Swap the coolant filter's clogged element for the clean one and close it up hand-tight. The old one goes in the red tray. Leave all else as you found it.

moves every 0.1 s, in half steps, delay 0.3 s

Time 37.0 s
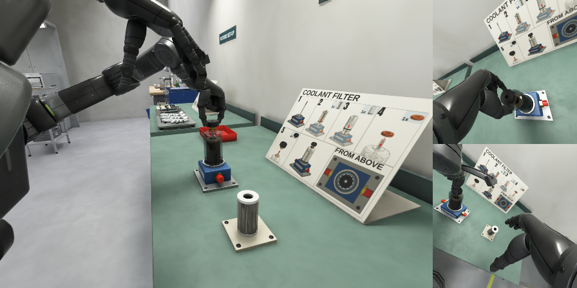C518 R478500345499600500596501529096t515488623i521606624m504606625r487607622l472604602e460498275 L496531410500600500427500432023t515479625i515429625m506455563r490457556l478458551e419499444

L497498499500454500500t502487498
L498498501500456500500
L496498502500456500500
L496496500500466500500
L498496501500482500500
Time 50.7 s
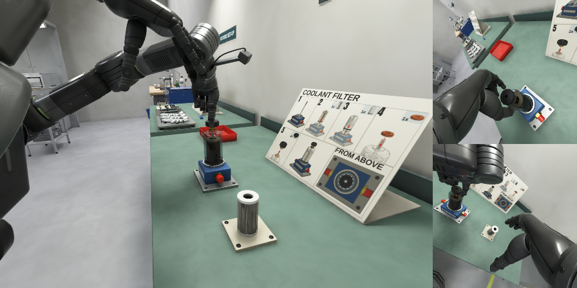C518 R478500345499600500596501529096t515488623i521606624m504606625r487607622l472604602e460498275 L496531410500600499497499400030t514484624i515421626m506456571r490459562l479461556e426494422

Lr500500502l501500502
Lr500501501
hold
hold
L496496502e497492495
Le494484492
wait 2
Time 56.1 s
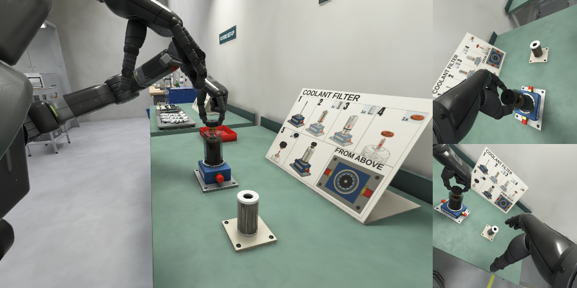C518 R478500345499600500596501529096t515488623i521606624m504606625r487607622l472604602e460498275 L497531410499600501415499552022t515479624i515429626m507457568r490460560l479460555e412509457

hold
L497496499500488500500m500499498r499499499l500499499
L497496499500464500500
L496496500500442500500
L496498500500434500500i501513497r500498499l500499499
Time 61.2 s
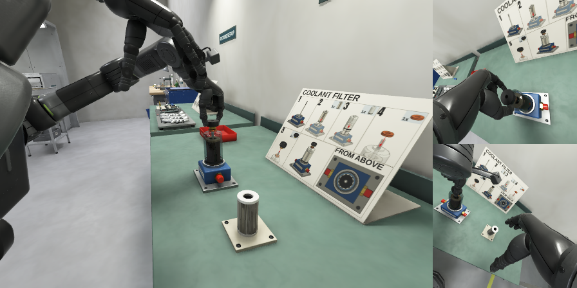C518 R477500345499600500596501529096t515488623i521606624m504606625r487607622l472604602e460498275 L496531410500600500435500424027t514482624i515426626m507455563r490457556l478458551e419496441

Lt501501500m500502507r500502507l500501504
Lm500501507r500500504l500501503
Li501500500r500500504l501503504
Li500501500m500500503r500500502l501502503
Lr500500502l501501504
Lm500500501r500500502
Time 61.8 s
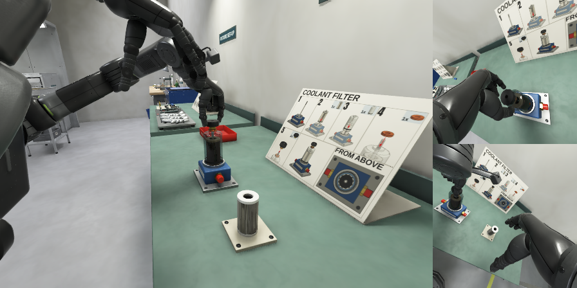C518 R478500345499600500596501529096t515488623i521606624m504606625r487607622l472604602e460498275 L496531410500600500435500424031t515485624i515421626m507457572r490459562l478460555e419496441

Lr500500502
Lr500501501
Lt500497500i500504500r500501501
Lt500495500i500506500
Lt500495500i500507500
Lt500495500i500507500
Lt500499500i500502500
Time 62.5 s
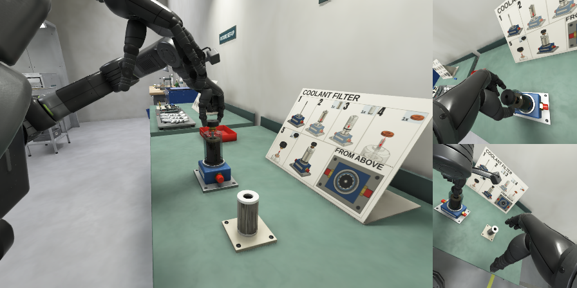C518 R478500345499600500596501529096t515488623i521606624m504606625r487607622l472604602e460498275 L496531410500600500435500424030t515484624i515423626m507457574r490459566l479461559e419496441

Lt500496500i501506499
Lt501492499i502510498m500500498r500500497l500499498
Lt501488498i502514497m500500497l501500497
Lm500500497r500500497
Lt501487498i501514497m500500497r500500497l501500497
Lm500500497r500500497
Lm500500497l500500498
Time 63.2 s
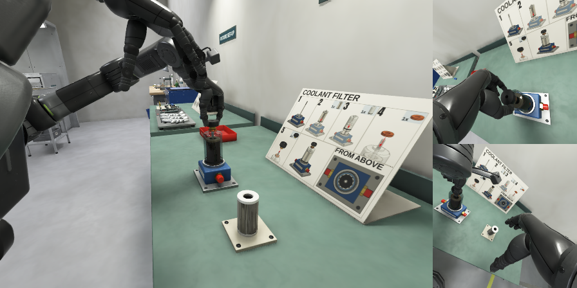C518 R478500345499600500596501529096t515488623i521606624m504606625r487607622l472604602e460498275 L496531410500600500435500424022t515480625i515429626m507457572r490460564l479461558e419496441

Lm500500497r500500497l500500498
hold
Lm500500497r500499497l500499498
hold
hold
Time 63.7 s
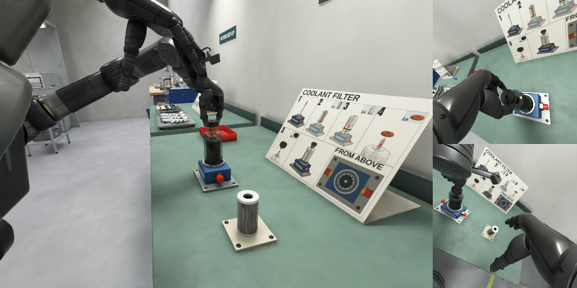C518 R478500345499600500596501529096t515488623i521606624m504606625r487607622l472604602e460498275 L496531410500600500435500424022t515480625i515429626m507457567r490460560l479461554e419496441

L497498499500492500500m500499498r499499499l500499499
L497498499500480500500
L497498499500470500500
L498498501500468500500m500499499r500499499l500499499
L498498501500466500500
L498498501500466500500
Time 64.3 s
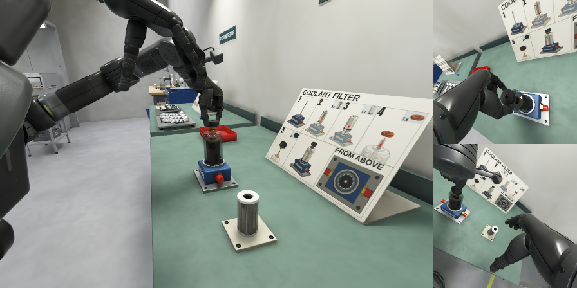C518 R478500345499600500596501529096t515488623i521606624m504606625r487607622l472604602e460498275 L496531410500600500441500419022t515479625i515429626m507456563r490458557l479459552e420496439

L497498499502466499500
L497498499502466499500
L497498499500466500500
L498498501500466500500
L498498501500468500500
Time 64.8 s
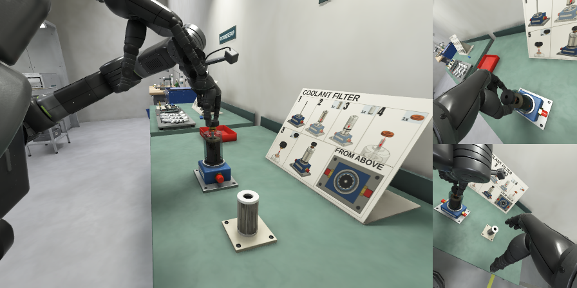C518 R478500345499600500596501529096t515488623i521606624m504606625r487607622l472604602e460498275 L496531410500600500467500406023t514480625i515429626m507455563r490458556l478458551e424496432

L497498499500466500500
L497498499500474500500
L497498499500486500500
hold
hold
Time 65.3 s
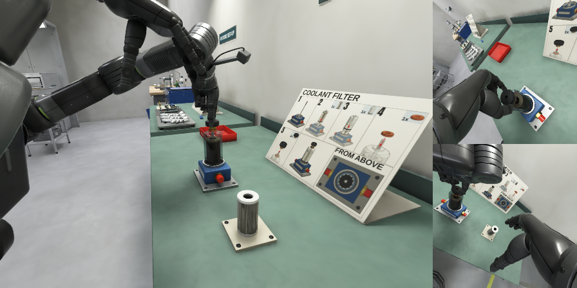C518 R477500345499600500596501529096t515488623i521606624m504606625r487607622l472604602e460498275 L496531410500600500496500400023t514479625i515429626m507455563r490458556l478458551e427496423

Lt502491498i501511498
Lt501497500i501504500
Lt500501500i500499500
L496498502t500501500i500499500
Lt500502500i500499500
Lt500503500i500498500
Lt500505500i500496500
Lt500503500
Lt501500500m500501505r500502503l500501501
Li500500499m500502507r500502506l501502505
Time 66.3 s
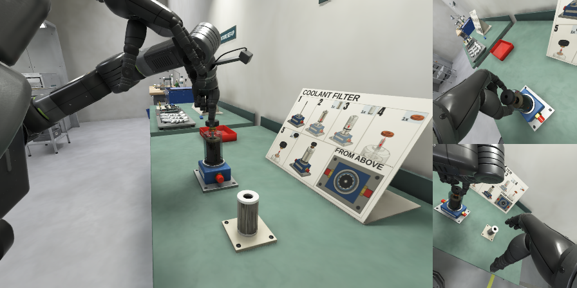C518 R478500345499600500596501529096t515488623i521606624m504606625r487607622l472604602e460498275 L496531410500600500499500400026t514482625i515426626m507455563r490458556l478458551e427495421

Lt501498500m500501508r500500505l500501504
Lm500500506r500500503l500501503
Lm500500504r500500502l501502503
Li500501500m500500503r500500502l501502503
Lr500500502
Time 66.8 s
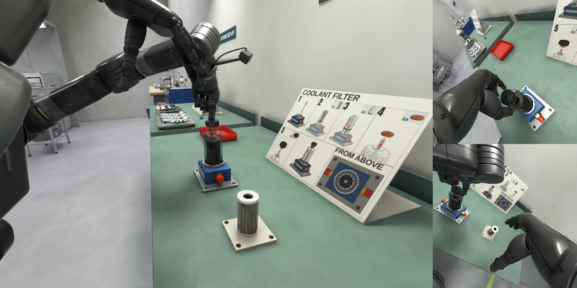C518 R478500345499600500596501529096t515488623i521606624m504606625r487607622l472604602e460498275 L496531410500600500499500400028t514483625i515423625m507457569r490459561l479460555e427495421

Lr500500502
L498498501500510500500r500500502l500499501
L498498501500530500500
L496498502500546500500l500499501
L496498502499552498500r500501501
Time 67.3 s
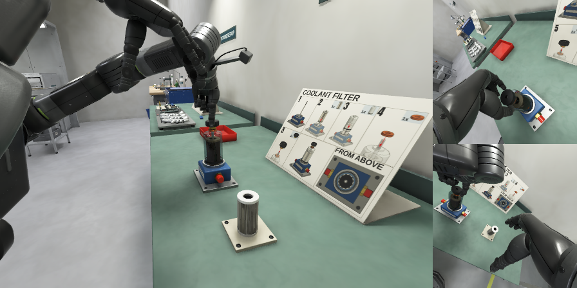C518 R478500345499600500596501529096t515488623i521606624m504606625r487607622l472604602e460498275 L496531410499600500498500400027t514483625i515424625m507457574r490459564l479462558e427495421

L496496502499558498500
L496496502500562500500
L496498502500566500500
L498498501498566501500
L498498501497566499500
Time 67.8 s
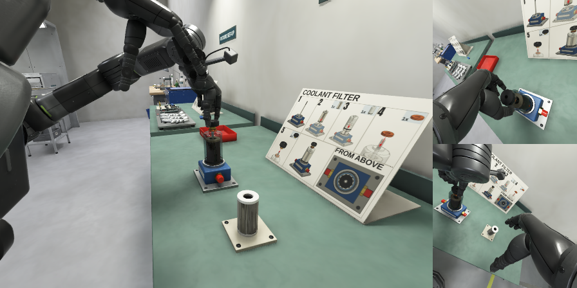C518 R477500345499600500596501529096t515488623i521606624m504606625r487607622l472604602e460498275 L496531411500600500458500409027t514483625i515424625m507457574r490460566l479461559e423494432

L498498501499566498500
L498498501499566498500
L498498501500566500500
L498498501498568501500
L496498500500568500500
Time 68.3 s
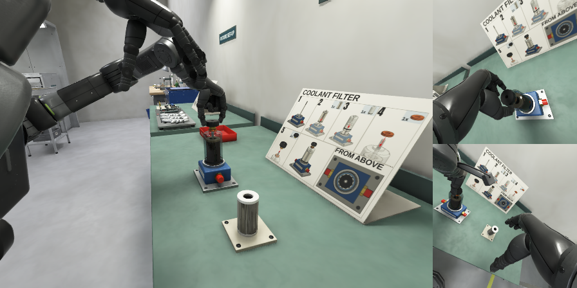C518 R477500345499600500596501529096t515488623i521606624m504606625r487607622l472604602e460498275 L497531410499600500415500447027t514483625i515424625m507457574r490460566l479461559e416497446

L496498500499566498500
L497498499499566498500
L498498501498566501500
L498498501500568500500
L498498501500566500500
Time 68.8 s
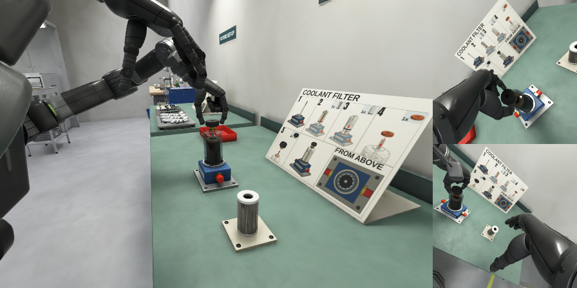C518 R477500345499600500596501529096t515488623i521606624m504606625r487607622l472604602e460498275 L497531410500600500400500502027t514483625i515424625m507457574r490460566l479461559e412504456

L497498499499548498500
L497498499499524498500
L497498499
hold
hold
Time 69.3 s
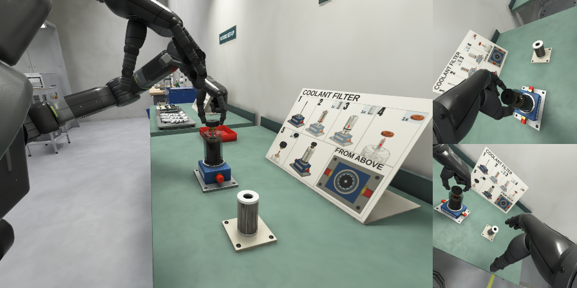C518 R478500345499600500596501529096t515488623i521606624m504606625r487607622l472604602e460498275 L497531410500600500413500550027t514483625i515424625m507457574r490460566l479461559e413511458

L499498498
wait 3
Lt500495500i500503500
Lt500494500i500505500
hold
Lt500499499i501500500
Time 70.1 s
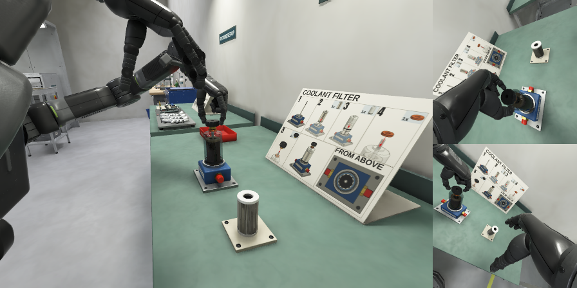C518 R477500345499600500596501529096t515488623i521606624m504606625r487607622l472604602e460498275 L497531410500600500414500551027t514483625i515424625m507457574r490460566l479461559e413512458

Lt501495499i501504500r500500499
L497498499t501490498i501509499m500500497r500500497l500500498
Lt501487498i501512498l501500497
Lm500500497r500500497
Lt501487498i501512498m500500497r500500497l501499497
Lm500500497r500500497
Lm500500497r500500497l500500498
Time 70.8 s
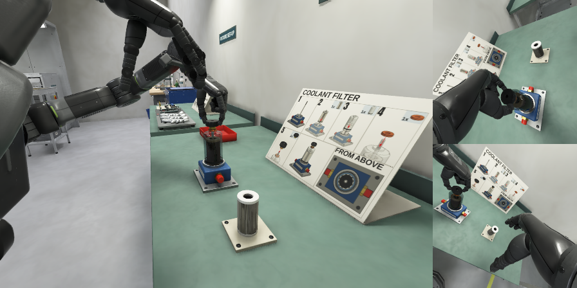C518 R477500345499600500596501529096t515488623i521606624m504606625r487607622l472604602e460498275 L497531410500600500414500551022t515479624i515428626m507457571r490460563l479461557e413512458

Lm500500497r500500497l500500498
hold
Lm500500497r500499498l500499498
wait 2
L497498499500490500500m500499498r499499499l500499499
L497498499501462502500
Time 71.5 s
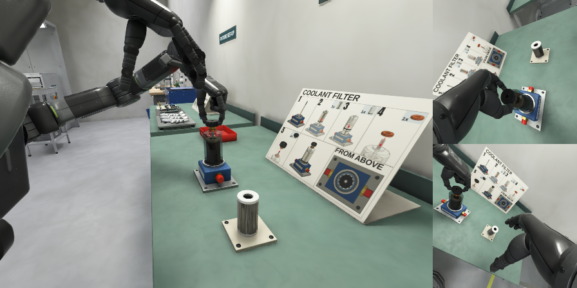C518 R477500345499600500596501529096t515488623i521606624m504606625r487607622l472604602e460498275 L497531410500600500414500551021t514478625i515428626m507456565r490460558l479460553e413512458

L497498499501436502500
L497498499500422500500m500499499r500499499
L497498499500420500500
L499498498500418500500
L499498498500418500500
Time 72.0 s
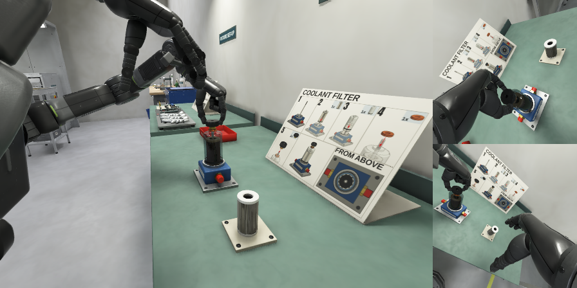C518 R477500345499600500596501529096t515488623i521606624m504606625r487607622l472604602e460498275 L497531410499600500403499524022t514478624i515428626m507455563r490459557l478458552e412509458

L499498498502418499500t503487497r500499499
L499498498503418501500
L499498498501420502500
L499496498500418500500
L499496498500418500500
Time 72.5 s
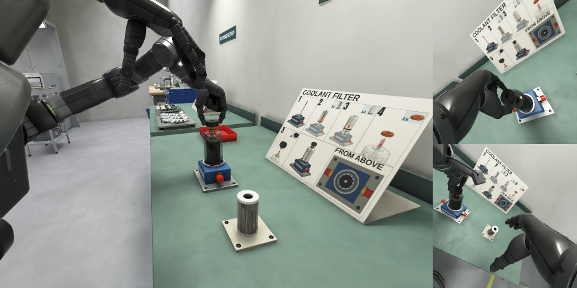C518 R477500345499600500596501529096t515488623i521606624m504606625r487607622l472604602e460498275 L496531410500600500410500456022t514479624i515428626m507455563r490458556l478458551e415503451

L499498498500424500500
L497498499500436500500
L497498499501448502500
L497498499499456503500
L497498499498458501500
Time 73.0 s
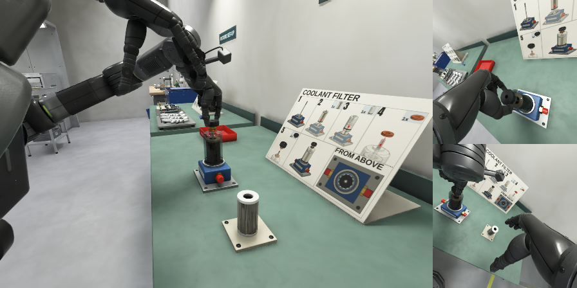C518 R477500345499600500596501529096t515488623i521606624m504606625r487607622l472604602e460498275 L496531410500600500458500409023t513479624i515428626m507455563r490457556l478458551e423499436

L497498499500458500500
L497496499500466500500
hold
hold
L496498502500500500500
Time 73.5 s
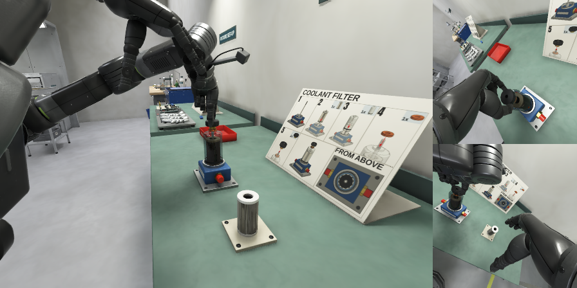C518 R477500345499600500596501529096t515488623i521606624m504606625r487607622l472604602e460498275 L496531410500600500495500400022t514479624i515428626m507455563r490457556l478458551e427496424

hold
hold
L499496503e497494495
Le497494495
L498494501
L496498502
